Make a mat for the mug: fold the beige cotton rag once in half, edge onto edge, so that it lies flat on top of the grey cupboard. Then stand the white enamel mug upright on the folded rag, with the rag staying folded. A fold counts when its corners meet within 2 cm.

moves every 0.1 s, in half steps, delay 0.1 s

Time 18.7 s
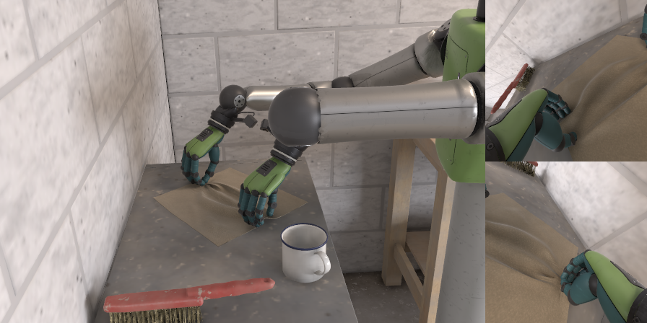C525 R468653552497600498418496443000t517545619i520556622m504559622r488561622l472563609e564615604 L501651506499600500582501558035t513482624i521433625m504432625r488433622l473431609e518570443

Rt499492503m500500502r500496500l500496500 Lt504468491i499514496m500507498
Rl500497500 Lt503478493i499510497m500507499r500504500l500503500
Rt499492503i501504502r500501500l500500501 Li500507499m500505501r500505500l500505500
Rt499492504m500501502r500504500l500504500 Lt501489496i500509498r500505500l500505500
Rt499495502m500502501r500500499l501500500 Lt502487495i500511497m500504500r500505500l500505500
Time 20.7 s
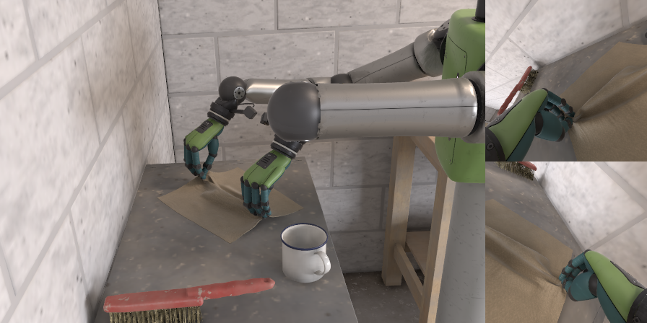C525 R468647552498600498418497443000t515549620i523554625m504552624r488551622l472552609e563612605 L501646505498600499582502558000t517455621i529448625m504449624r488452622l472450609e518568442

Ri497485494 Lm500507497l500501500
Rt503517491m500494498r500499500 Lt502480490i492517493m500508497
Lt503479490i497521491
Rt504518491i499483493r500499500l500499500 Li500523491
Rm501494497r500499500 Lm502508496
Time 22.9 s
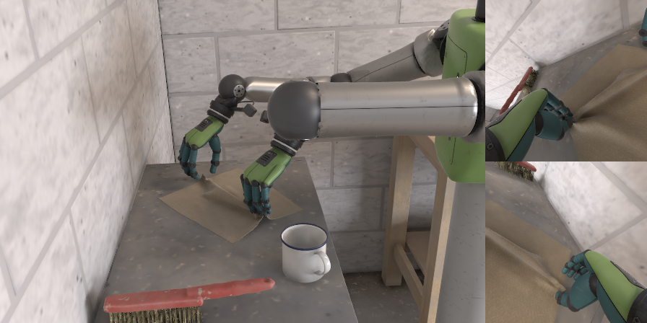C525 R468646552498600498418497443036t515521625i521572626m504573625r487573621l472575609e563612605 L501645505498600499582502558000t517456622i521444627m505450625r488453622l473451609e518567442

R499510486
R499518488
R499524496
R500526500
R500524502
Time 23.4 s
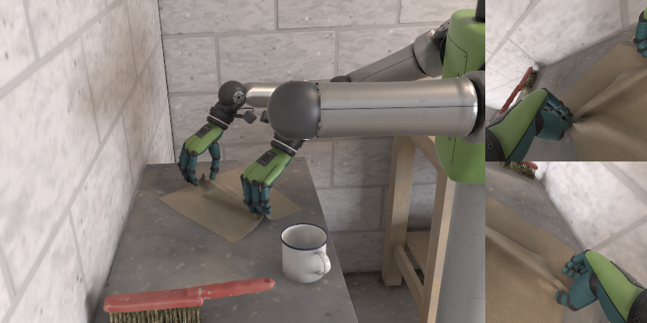C525 R468651550498600498418497443036t515521625i521572626m504573625r487573621l472575609e563614603 L501645505498600499582502558000t517456622i521444627m505450625r488453622l473451609e518567442

R500520502
R500524502
hold
hold
Rt500503500i500496500m500497500r500498500l500497500
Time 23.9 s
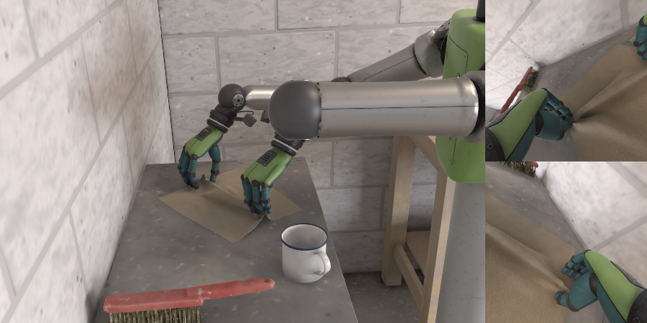C525 R468652550498600499418498443037t515521624i521572626m504573625r487573621l472575609e563614603 L501645505498600499582502558000t517456622i521444627m505450625r488453622l473451609e518567442

R502524502t500506499i500496499m500498499r500493500l500493500
Rt501518496i500490497m500495498
Rt502529492i499486496m500493498r500494500
Rt503529491i499486496m500493498l500498500
Ri500490497m500494499r500497500l500497500
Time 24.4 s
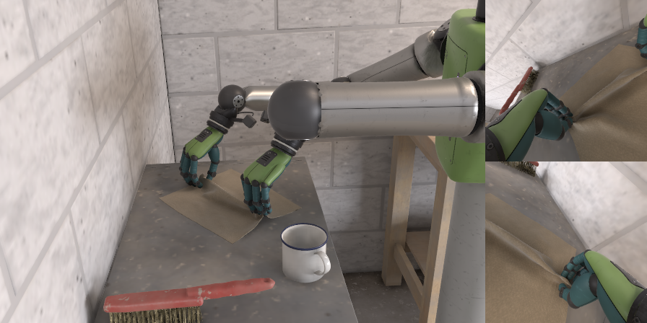C525 R468653550497600498418497442002t517544619i520558622m504564622r487565621l472568609e563615603 L501645505498600499582502558000t517456622i521444627m505450625r488453622l473451609e518567442

Rt501511496i500492498m500495500r500496500l500496500
Ri500491498r500496500l500496500
Rt501512495i499490498m500497500r500496500l500496500
R502516502t501513494i499489497m500497500r500496500l500496500
Rt501514494i500488497m500496500
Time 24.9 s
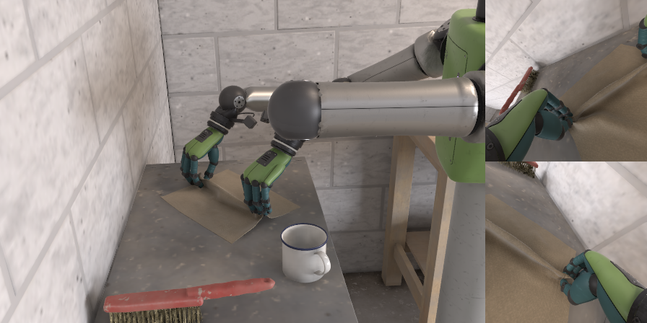C525 R468653550497600498418496442000t517544619i520558623m504559622r487560621l472562609e563615603 L501645505498600499582502558000t517456622i521444627m505450625r488453622l473451609e518567442

Rt502515494r500498500l501497500
R502516502t502516493i500487496m500497500r500498500
R504508501t502517492i499486495m500496499r500497500l500497500
R504498501
R502484502t502518492i499485495r500498500l500498500
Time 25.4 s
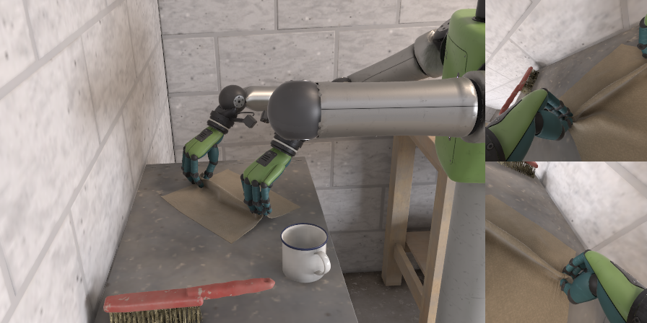C525 R468652550497600498418497443000t517545620i521558624m504555623r487556621l472558609e563615603 L501645505498600499582502558000t517456622i521444627m505450625r488453622l473451609e518567442

R500472500m501497499r500498500l500498500e493482508
R500472500i498484494m501496499r500498500
R500482500t502518491i498483493r500498500l500498500
R500488500m500495498
R500492500t503519491i499482493m500495498r500499500
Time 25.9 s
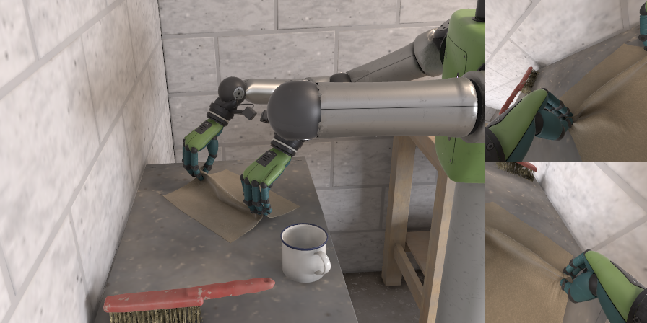C525 R468647550498600499418497443000t516546621i521558625m504555623r487553622l472555609e562612604 L501645505498600499582502558000t517456622i521444627m505450625r488453622l473451609e518567442

R500496500l500499500
Rr500499500
Rt503520490i500481493m500494498r500499500l500499500
hold
Rr500499500l500499500
Rm501494498r500499500l500499500
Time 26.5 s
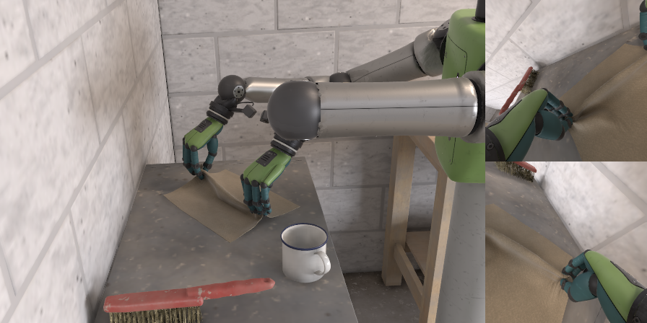C525 R468646550498600498418497443000t516546621i524556626m504554624r487552621l472554609e562612604 L501645505498600499582502558000t517456622i521444627m505450625r488453622l473451609e518567442

Rl500499500
Rt502520490i495483493r500499500
Rl500499500
Ri497482492 Lt501485493i499517493m500503497r499495500l499496501
Rt504520490i499480492m501494497r500499500 Lt499503500i500501498m499492499r500490500l498489501
Lt498517502i499489499m500485500r499481500l499483500
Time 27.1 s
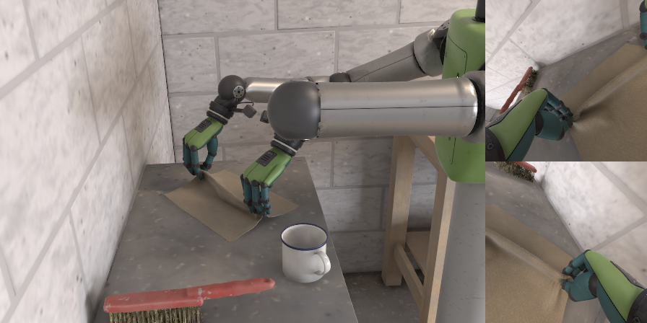C525 R468646550498600498418497443000t516547621i523557626m504554624r487550622l472552609e562612604 L501645505498600499582502558000t518455621i523443627m504449625r487449622l472447610e518567442

Rm500493497 Lt497521503i498488498m500487500r500486500l501483500
Rt505521489l500499500 Lt498518503i499488499m500487501r501491499l501489499
Lt499507501i500495499m500494500r501494500l501494499
Lt500501500i500499500
hold
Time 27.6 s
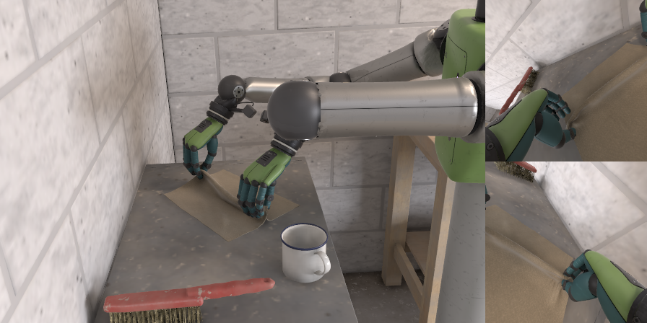C525 R468646550498600498418497443000t513546621i518557626m503554624r487550622l472551609e562612604 L501645505498600499582502558029t515475624i521431625m504432625r488432622l472430609e518567442

hold
hold
L502508502500492500500e501500512
L503518503500486500500
L505522505500482500500
L507520503500482500500
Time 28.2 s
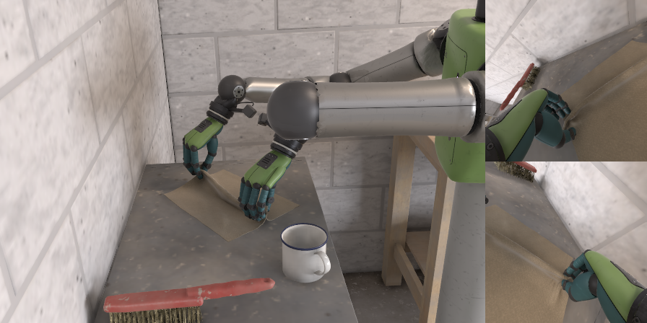C525 R468646550498600498418497443000t513546621i518557626m503554624r487550622l472551609e562612604 L502648506498600499576502565028t515475624i521432625m504432625r488431622l472429609e518569445

L505518503
L503518503
L502520502
L502522500
L500522498
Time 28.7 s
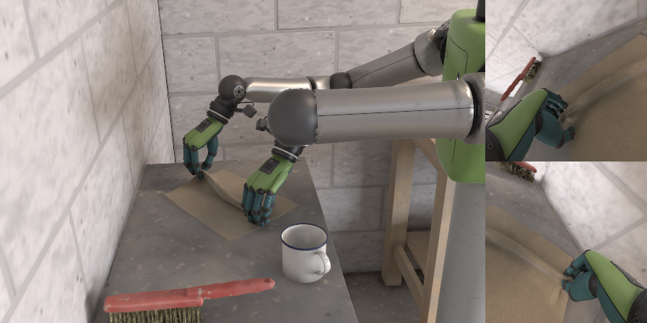C525 R468646550498600498418497443000t513546621i518557626m503554624r487550622l472551609e562612604 L502651507498600499573502568026t514473623i521432625m504432625r488431622l472429609e518572447

Lt502503501
Lt502503502
Lt502500501i500501500r500504500l500504500
Lt502494499i500504499m500501500r500505500l500505500
L501522496t503484496i500509498m500504499
Lt504474491i499514496m500507498
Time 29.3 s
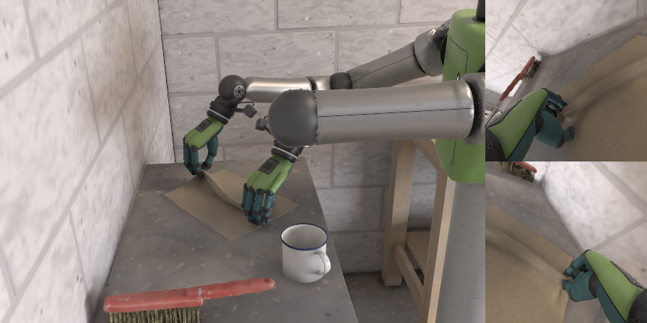C525 R468646550498600498418497443000t513546621i518557626m503554624r487550622l472551609e562612604 L502651507498600500573501568019t514469622i521436624m504434624r488436622l472434609e518572446

Lt504475491i499512496m500507498r500501500l500501500
Li500509498m500505500r500503500l500503500
Lt502487495m500503500
L504516499500500498500i500509498m500503500r500503500l500503500
Lt502486494i499510497m500504500r500503500l500503500
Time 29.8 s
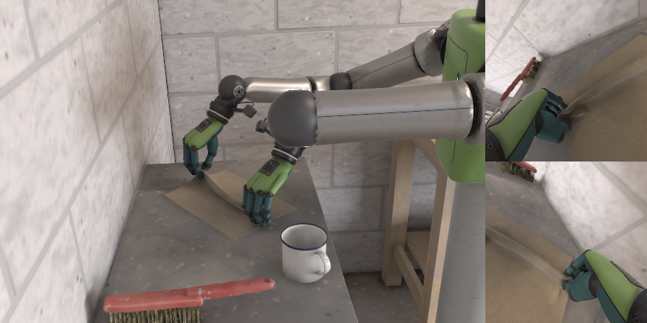C525 R468646550498600498418497443000t513546621i518557626m503554624r487550622l472551609e562612604 L502652506497600498573503568000t517455619i521441623m504441622r488439622l472437609e518573447

L502516500t502485494i499511497r500503500l500503500
Li499512497r500503500l500503500
Lt502484493m500504500
L502508498i500513496m500504499r500502500l500502500
L502498498t502483492i500514496m500505499r500502500l500502500
L502488498t502482491i500515495r500503500l500503500
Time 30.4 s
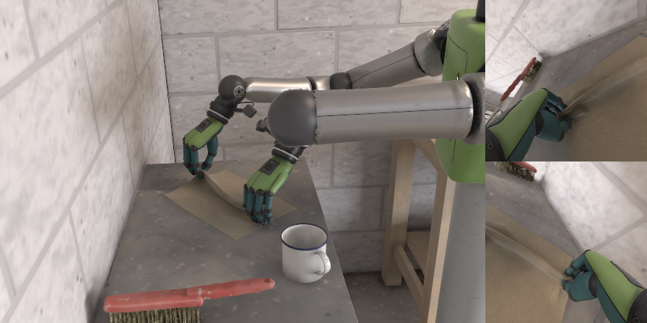C525 R468646550498600498418497443000t513546621i518557626m503554624r487550622l472551609e562612604 L502651506498600498573503568000t517455620i521441624m504444623r488444622l472442609e518572447

L500478500t502482491m501505498
L500478500t502481491i499516494r500502500l500502500
L500486500
L500492500m500505498r500501500
L500496500t502481490i498517493r500502500l501501500e500490502
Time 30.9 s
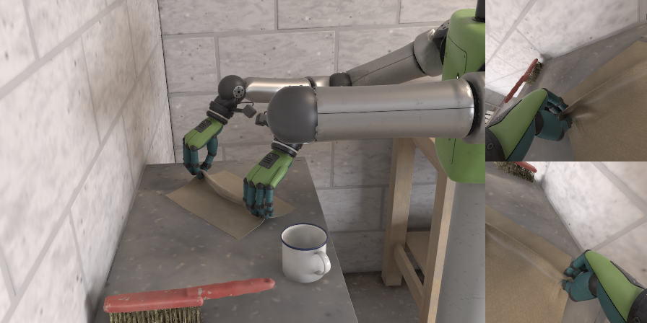C525 R468646550498600498418497443000t513546621i518557626m503554624r487550622l472551609e562612604 L502647506498600498573503568000t517454621i522441625m505445623r488446622l472444609e518570446

Lm500506498
Ll500501500
Lt502480490
Li499518493
hold
Lt501488495i498513496m500502499r500498500l500498501
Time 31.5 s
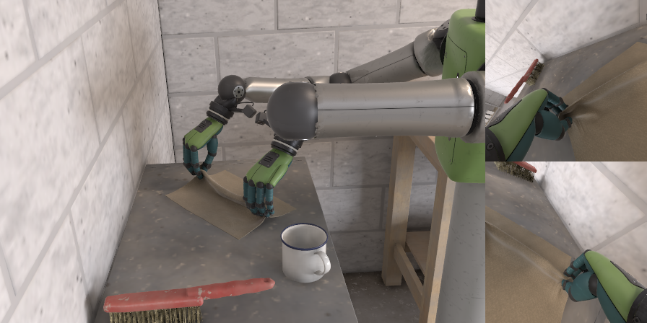C525 R468646550498600498418497443000t513546621i518557626m503554624r487550622l472551609e562612604 L502647506498600498573502568000t518454621i523441625m504446624r488448622l472446609e518569446

Lt498503500i498504498m500496500r500493500l500494501
Lt498513503i498498500m500492502r500492499l501493500
Lt498515504i499496500m500492502r500492500l501494499
Lt499514503m500495501l500495500
Lt499505501
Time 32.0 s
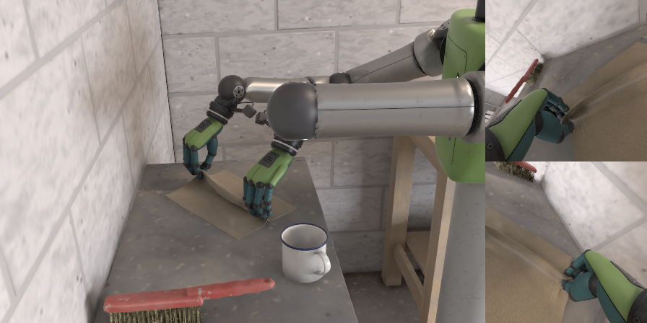C525 R468646550498600498418497443000t513546621i518557626m503554624r487550622l472551609e562612604 L502647506498600498573502568015t515468625i521438626m504438626r488439621l473438609e518569446

hold
Lt500498500
L502500502i500501500m500501500
L507500505
L507500505
L505500505
hold
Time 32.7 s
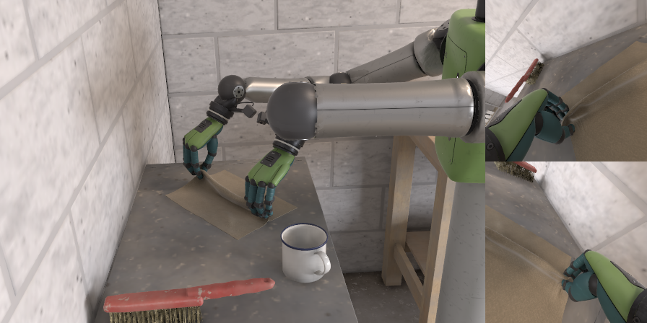C525 R468646550498600498418497443000t513546621i518557626m503554624r487550622l472551609e562612604 L503647507498600498573503568014t515468625i521438626m504438625r488438622l472436610e518569447

hold
Lt500496500i500504500m500502500r500503500l500504500
Lt500494500i500506500m500505500r500505500l500506500
Lt500494500i500506500r500505500l500506500
Lt500494500i500506500m500505500r500505500l500506500
